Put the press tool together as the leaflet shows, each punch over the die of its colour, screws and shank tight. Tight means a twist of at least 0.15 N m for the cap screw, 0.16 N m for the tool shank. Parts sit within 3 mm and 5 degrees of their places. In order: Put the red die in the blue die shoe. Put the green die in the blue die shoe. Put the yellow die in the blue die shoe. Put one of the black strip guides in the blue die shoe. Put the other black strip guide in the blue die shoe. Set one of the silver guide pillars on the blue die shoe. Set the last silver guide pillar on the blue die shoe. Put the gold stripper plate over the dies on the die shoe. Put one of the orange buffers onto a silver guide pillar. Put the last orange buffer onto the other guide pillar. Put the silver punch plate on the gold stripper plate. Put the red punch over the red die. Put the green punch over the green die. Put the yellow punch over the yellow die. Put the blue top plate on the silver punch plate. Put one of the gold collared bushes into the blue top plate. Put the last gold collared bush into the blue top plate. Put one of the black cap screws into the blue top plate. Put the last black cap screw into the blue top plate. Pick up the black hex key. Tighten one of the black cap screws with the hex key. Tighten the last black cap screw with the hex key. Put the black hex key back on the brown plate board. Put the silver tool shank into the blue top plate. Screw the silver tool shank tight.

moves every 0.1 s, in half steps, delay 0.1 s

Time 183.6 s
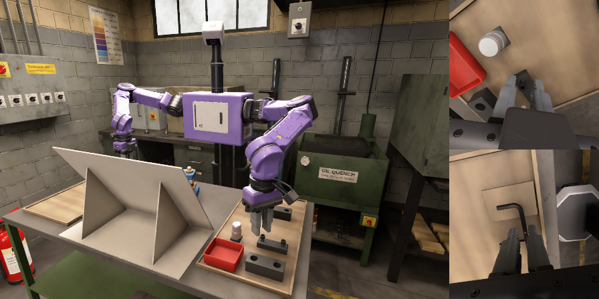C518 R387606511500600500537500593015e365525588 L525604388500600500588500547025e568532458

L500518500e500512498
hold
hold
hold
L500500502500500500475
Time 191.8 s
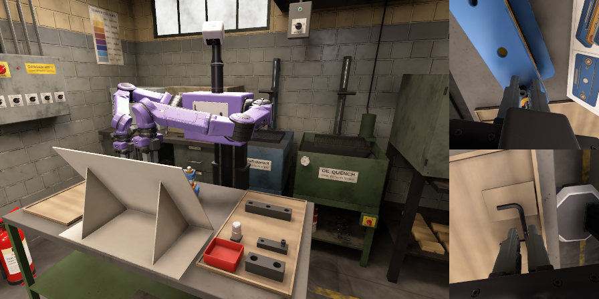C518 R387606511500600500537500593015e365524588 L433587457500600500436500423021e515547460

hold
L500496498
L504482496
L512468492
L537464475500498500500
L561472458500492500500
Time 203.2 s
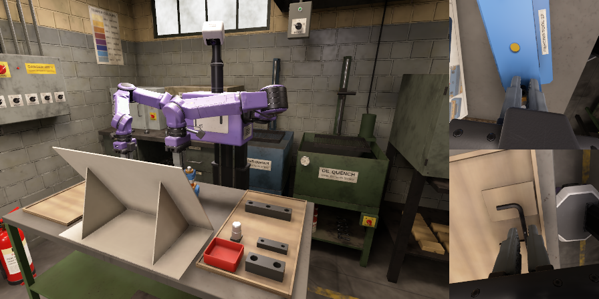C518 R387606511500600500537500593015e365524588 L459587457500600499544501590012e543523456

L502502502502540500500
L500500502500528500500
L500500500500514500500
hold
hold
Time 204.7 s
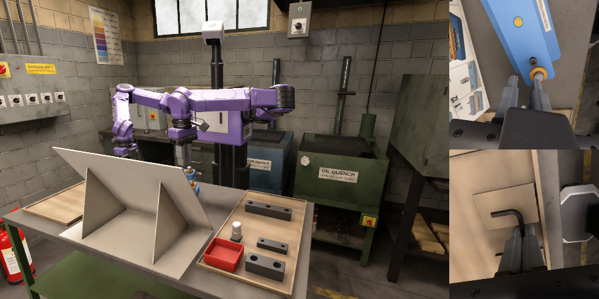C518 R387613512500600500538500592006e364526586 L466577449499600500558501582020e549522456

L557502428500452498517e542500505
L554506430500452498500e534506503
L552508430500452498500
L552512430500452500500
L554514430500452500500
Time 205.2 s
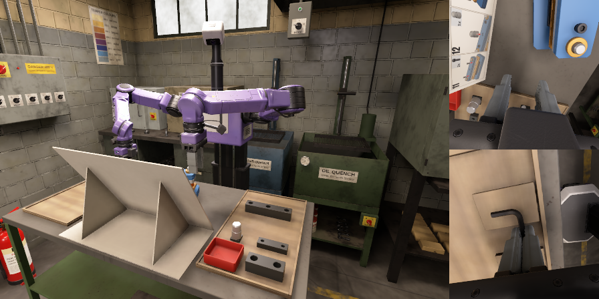C518 R387613512500600500538500592006e364526585 L478578433500600500526500597037e558523457

L554516432500452500500
L554516432500452500500
L552518432498450500500e522512503
L552520432498450500500
L552524434500452500500
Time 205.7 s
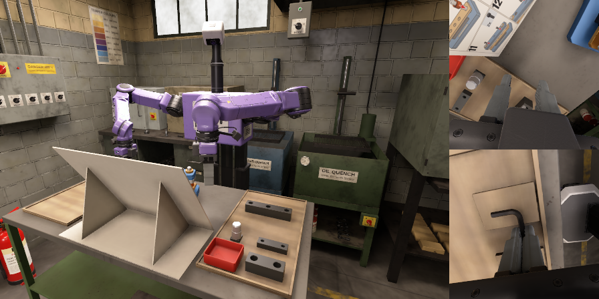C518 R387613512500600500538500592006e364526585 L490582419500600500490500599037e563524458

L552524434500452500500
L552526434500452500500
L552528432498452498500
L557536428498458500500e500522494
L557544424498468500500e494528492
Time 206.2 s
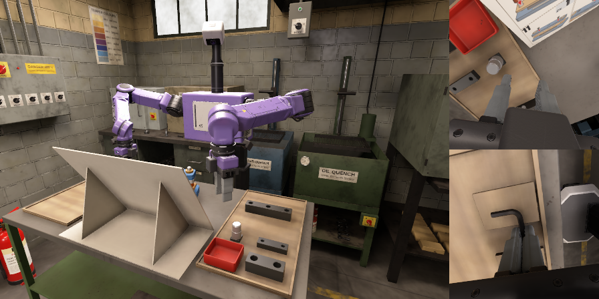C518 R387613511500600500538500592006e364526585 L501587404500600500455500589037e565526458

L548548438500480500500e494534492
L534544455e490522494
L517530479e496518496
Le498506498
hold
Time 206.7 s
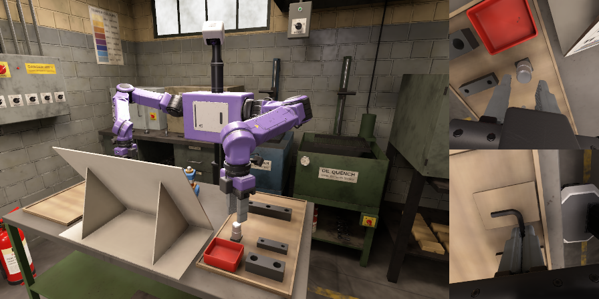C518 R387613511500600500538500592006e364526585 L509596394500600501445499583037e563531457

hold
hold
R500480498
R504458494
R515434480504504498500
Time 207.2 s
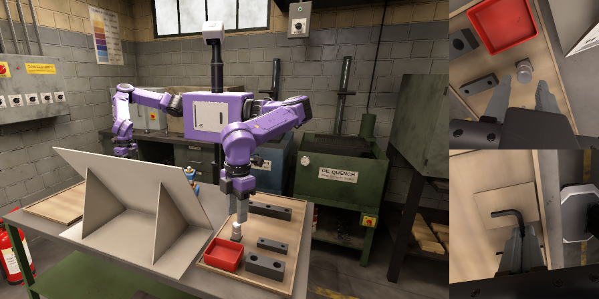C518 R387611511500600500538500592006e364526586 L509596394500600500445500584037e564532457

R525424465512510494500
R532432457522518491500
R534446457529524485500
R533462463531528481500
R531468467531530479500
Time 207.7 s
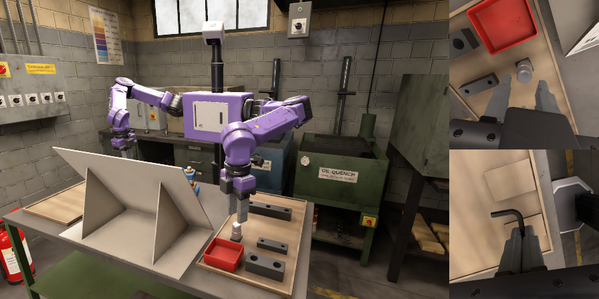C518 R392598504506599513547486587006e367517576 L509596393500600500445500584037e564532457

R531470469531530479500
R533472467529530477500
R533472465529530477500
R533474465529532475500
R533474463527532473500
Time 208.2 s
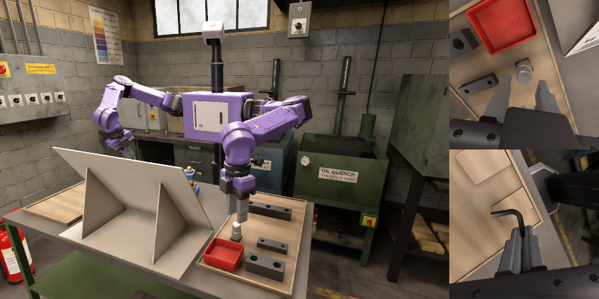C518 R399591497527591531560459569006e371515560 L509596394500600500445500584037e564532457

R533474463525530473500 L500500500
R533474463523530471500
R533474461523530471500
R533476459521532469500
R534476457521530469500
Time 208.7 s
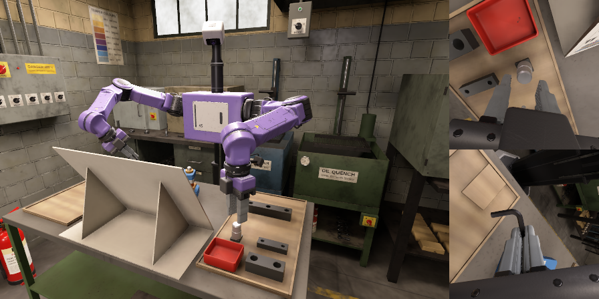C518 R406586489552577538562436545006e374519549 L509596394500600500445500584037e564532457

R534476457519530467500
R536478457517530467500
R534478455515532467500
R534478455513532464500
R532476453513532464500
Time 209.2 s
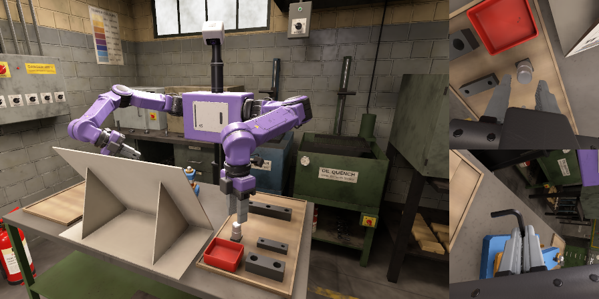C518 R414581480576556533552417521006e376526543 L509596393500600500445500584037e564532457

R532478453511530464500
R532478453509530464500
R532478451507532462500
R532478451505532462500
R530480449505532462500e492548506
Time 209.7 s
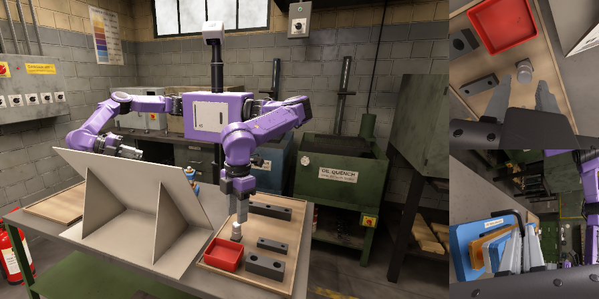C518 R421576469594531517531405505006e376534540 L509596393500600500445500584037e564532457

R530482447503532462500e490560508
R530482443501532462500e494568506
R536486431499528468500e506574494
R543492423499522474500e525568473
R540510433499514484500e531562469
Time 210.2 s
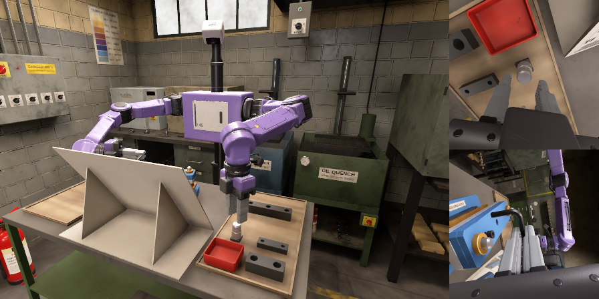C518 R427572457600505497505400499006e375546540 L509596394500600500445500584037e564531457

R530520453e529548473
R515522477
R504512492500502500500
hold
hold
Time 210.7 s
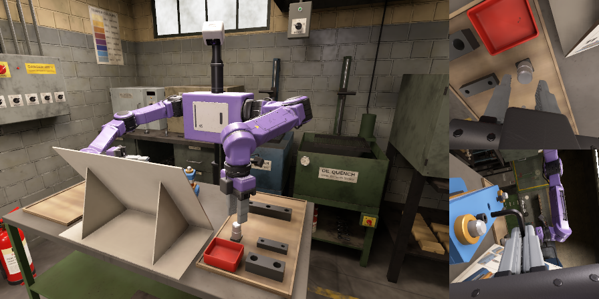C518 R432575449600500492500400499006e381555535 L509596393500600500445500584037e564532457

R502500500
hold
R502504498
R500506498e504510500
R498510498e506516498
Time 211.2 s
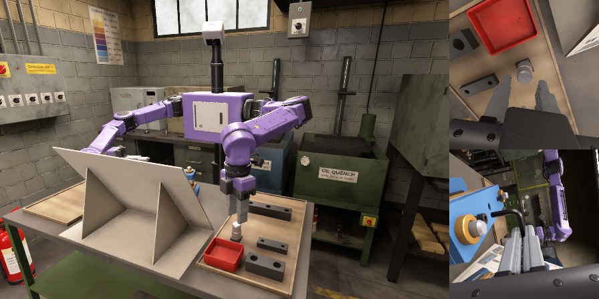C518 R432575449600500492500400499006e380555535 L509596393500600500445500584037e564532457

R498508496e506516500
hold
hold
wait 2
R500500502
hold
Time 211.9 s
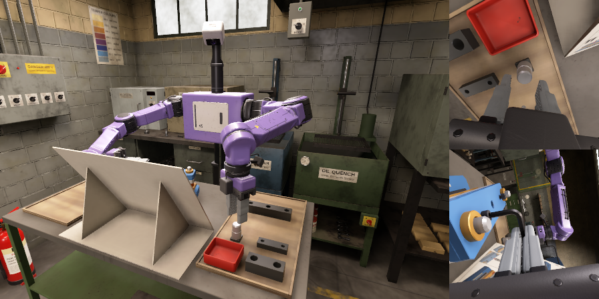C518 R432577448600500492500400499006e381558534 L509596394500600500445500584037e564532457

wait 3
R500502500
R500504500
R500506500
R500506502
R500506502
R500506500
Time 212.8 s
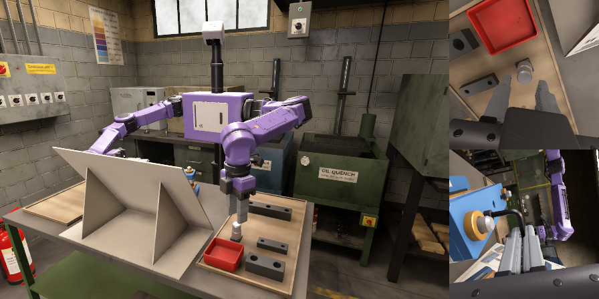C518 R432578448600500492500400499006e382558534 L509596393500600500445500584037e564532457

R500506500
hold
hold
R500502500500500500524
R500500500
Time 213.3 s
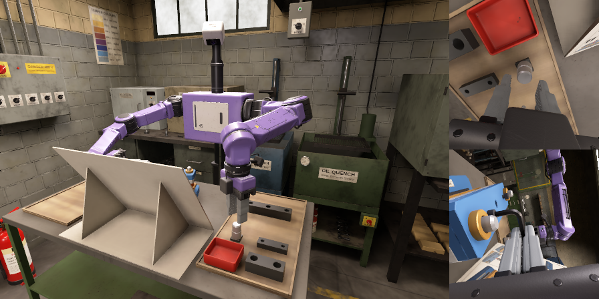C518 R432578448600500492500400499006e382558534 L509596394500600500445500584037e564532457

R494500502
R488498502
R476498503
R470496503
R476480503500500502500
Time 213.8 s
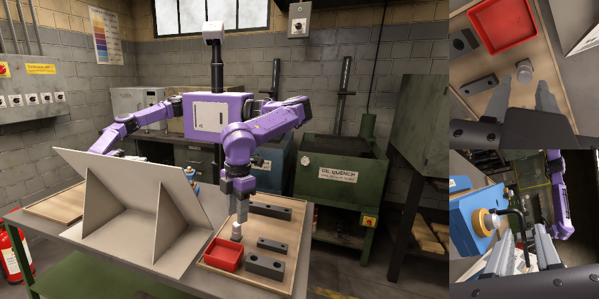C518 R430579449600500492500400499030e382558534 L509596394500600500445500584037e564532457

R490466502500498506500
R502460502499494518500
R508466502501490532500
R508478504503486542500
R508486504502484546500
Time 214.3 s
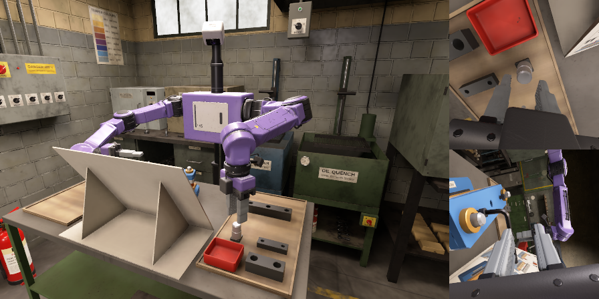C518 R428573449600508495508400499030e381553534 L509596394500600500445500584037e564532457

R506490504500484546500
R506492502498484546500
R506492502496484546500
R508494504496484548500
R508494502494484548500
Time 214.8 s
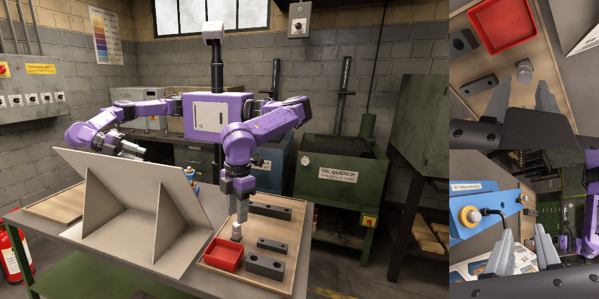C518 R429570450591540506540409502030e384540530 L509596393500600500445500584037e564532457

R508494502494484546500
R508494502494484546500
R510496502492484546500
R510496500492486546500
R510498500490486546500
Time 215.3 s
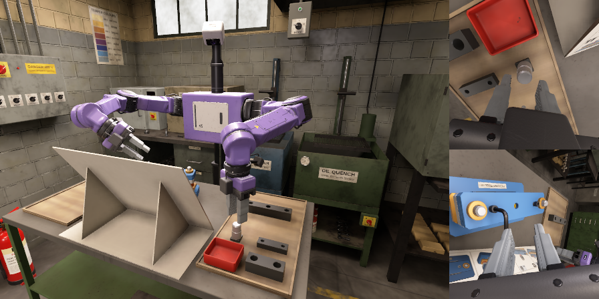C518 R431569450571569513568428512030e389529527 L509596393500600500445500584037e564532457

R510500500490484546500
R510500498488484546500
R510502498486484546500
R510502496484484543500
R510504498484484543500
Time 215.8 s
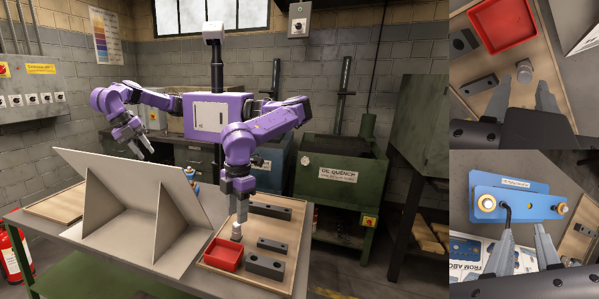C518 R433569450543589513586455525030e395519526 L509596393500600500445500584037e564532457

R510506496484484543500
R510508496484484543500
R510514494483486541470
R514526494485488533500
R514538496489492526500
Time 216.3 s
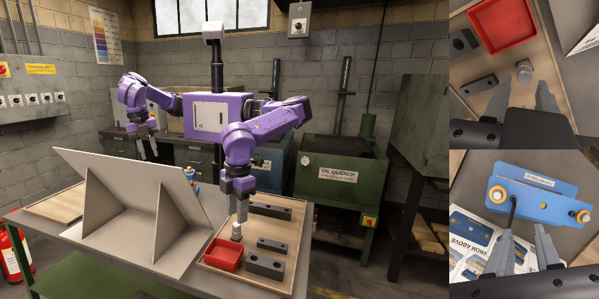C518 R435571449511599505591488539018e401511525 L509596393500600500445500584037e564532457

R512542498494494514500
R506536498
R498532498
R494528498
hold
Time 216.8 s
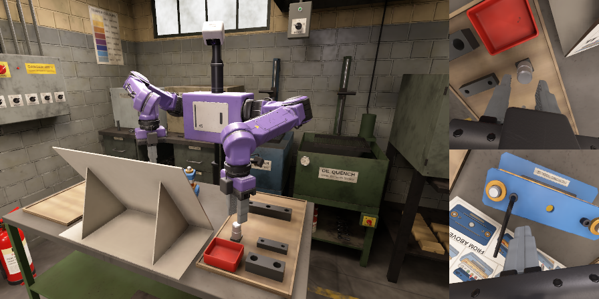C518 R437579448500600500590500543000e403512524 L509596393500600500445500584037e564532457

hold
R500502500
hold
hold
R486500496
R472500493
